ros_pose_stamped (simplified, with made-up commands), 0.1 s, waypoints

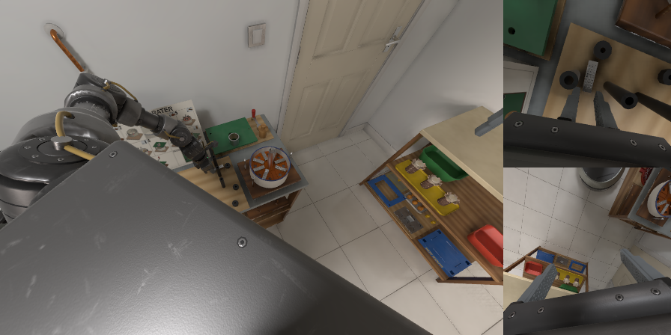R 577 -290 537, 0 0 -100, 0 100 0, 110. L 388 444 39, 19 -11 -98, -49 -87 0, 25. Base. Head 32 59. Camera 108 36 814, 43 27 -86, 53 -85 0
right_pose: {position: {x: 0.5771, y: -0.2901, z: 0.5365}, orientation: {x: 0.000, y: -1.000, z: 0.000, w: 0.000}}
right_gripper: {position: 0.1100}
left_pose: {position: {x: 0.3882, y: 0.4442, z: 0.0391}, orientation: {x: 0.962, y: -0.249, z: 0.107, w: 0.030}}
left_gripper: {position: 0.0253}
base: {forward: 0.0000, left: 0.0000, turn_left: 0.000}
head: {pan: 0.560, tilt: 1.033}

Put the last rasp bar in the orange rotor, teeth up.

right_pose: {position: {x: 0.5766, y: -0.2900, z: 0.5370}, orientation: {x: 0.000, y: -1.000, z: 0.000, w: 0.000}}
left_pose: {position: {x: 0.3920, y: 0.4422, z: 0.0245}, orientation: {x: 0.962, y: -0.249, z: 0.108, w: 0.029}}
base: {forward: 0.0003, left: 0.0001, turn_left: 0.000}
head: {pan: 0.558, tilt: 1.033}
